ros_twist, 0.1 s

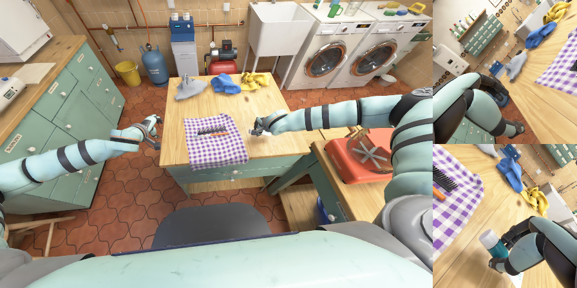R 495 -248 867, 0 0 -100, 100 -6 0, 21, tips 13 20 105, 18 53 105, 3 55 105. L 500 197 932, 33 -6 -94, -93 16 -34, 50, tips 13 -8 104, 18 -71 105, 3 -70 105. Base. Head -6 54. Camera 97 -7 1423, 53 -6 -85, -10 -100 1

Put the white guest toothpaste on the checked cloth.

right_twist: {linear: {x: 0.024, y: 0.093, z: 0.022}, angular: {x: 0.00, y: 0.00, z: 0.05}}
right_gripper: {position: 0.007}
right_thumb: {thumb_x: 0.000, thumb_y: 0.000, thumb_z: 0.000}
right_index: {index_x: 0.000, index_y: 0.000, index_z: 0.000}
right_middle: {middle_x: 0.000, middle_y: 0.000, middle_z: 0.000}
left_twist: {linear: {x: 0.000, y: 0.000, z: 0.000}, angular: {x: 0.00, y: 0.00, z: 0.00}}
left_gripper: {position: 0.050}
left_thumb: {thumb_x: 0.000, thumb_y: 0.000, thumb_z: 0.000}
left_index: {index_x: 0.000, index_y: 0.000, index_z: 0.000}
left_middle: {middle_x: 0.000, middle_y: 0.000, middle_z: 0.000}
cmd_vel: {linear: {x: 0.000, y: 0.000}, angular: {z: 0.00}}
head: {pan: 0.00, tilt: 0.00}
